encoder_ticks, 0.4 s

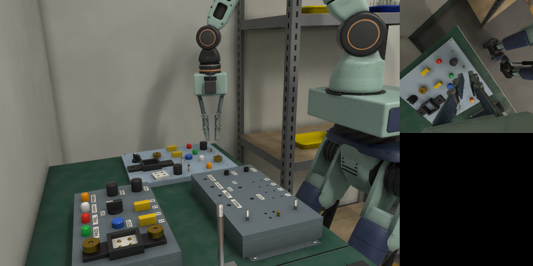R joints 35 29 4 124 -4 28 -97, 365 -205 66, 0 1 -100, -93 36 1, 16. Torso joints 380. Base. Camera 713 704 348, -31 -91 -28, -94 33 -3
2451,2373,2099,3458,2000,2368,947,16,380,0,0,2048

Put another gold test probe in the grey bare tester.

2457,2433,2089,3447,1984,2316,939,16,380,0,0,2048
